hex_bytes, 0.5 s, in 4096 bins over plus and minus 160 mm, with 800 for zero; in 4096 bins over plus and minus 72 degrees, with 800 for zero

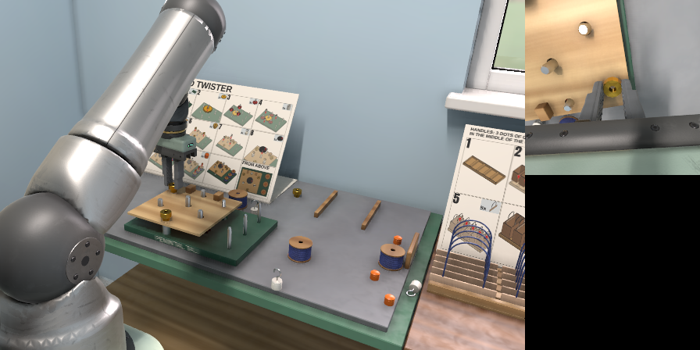R -194 449 1037, 0 100 0, -84 0 55, 22. Base. Camera 539, 2 38 93, 100 -5 0

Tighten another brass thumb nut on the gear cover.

8008008007FE7FCE2FFEE800800800
